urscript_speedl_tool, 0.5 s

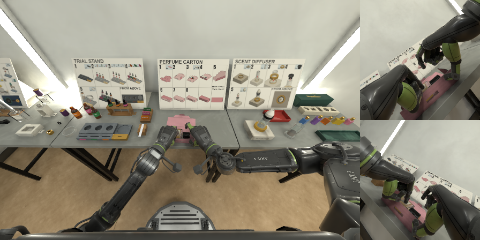R 39 484 349, -42 70 58, -29 -71 64, 38, tips 15 10 114, 15 83 115, 6 43 74, -10 40 66, -22 39 60. L -17 498 361, 27 74 62, -30 67 -68, 0, tips 21 -44 80, 17 -50 125, 6 -43 75, -10 -40 66, -22 -39 60. Base. Camera 538, 0 74 68, 100 0 0

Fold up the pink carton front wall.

speedl(in_tool([-0.027, 0.058, -0.038, 0.21, -0.03, 0.11]), a=5) # right
rq_move(156) # right
set_thumb([0.000, -0.003, 0.000]) # right
set_index([0.000, 0.000, 0.000]) # right
set_middle([0.000, 0.000, 0.000]) # right
set_ring([0.000, 0.000, 0.000]) # right
set_little([0.000, 0.000, 0.000]) # right
speedl(in_tool([0.001, 0.000, 0.000, 0.00, 0.00, 0.00]), a=5) # left
rq_move(255) # left
set_thumb([0.000, 0.000, 0.000]) # left
set_index([-0.001, -0.003, 0.002]) # left
set_middle([0.000, 0.000, 0.000]) # left
set_ring([0.000, 0.000, 0.000]) # left
set_little([0.000, 0.000, 0.000]) # left
set_base([0.000, 0.000, 0.000])
